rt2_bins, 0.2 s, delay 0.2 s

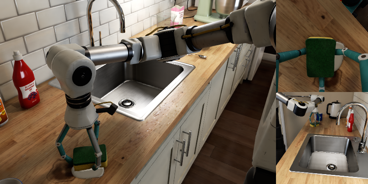R 456 32 13, 0 -1 -100, -15 99 -1, 66, tips 0 -42 200, 29 17 200, -38 21 199. Camera 103 406 557, 38 -75 -53, -89 -46 0

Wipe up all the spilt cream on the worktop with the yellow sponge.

0 132 140 128 128 128 128 180 128 128 128 128 128 128 128 128 128
